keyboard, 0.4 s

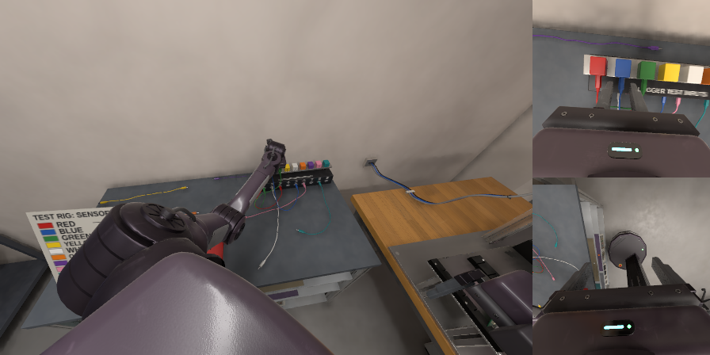R 298 346 12, 0 100 0, 24 0 -97, 110. L 27 629 667, -6 92 38, 99 0 16, 29. Base. Head 42 45. Camera 1583, 0 71 70, 100 0 0

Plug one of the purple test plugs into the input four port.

L> a29 r43 s5 i3 q9 l2 z11
